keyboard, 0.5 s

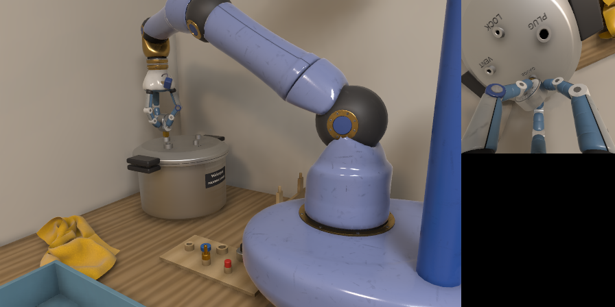R -203 165 1030, 0 100 0, -100 0 6, 21, tips 0 -19 146, 16 9 145, -15 10 145. Base. Camera 413, -1 25 97, 100 3 0

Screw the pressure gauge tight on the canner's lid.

> a4 w13 e61 x15
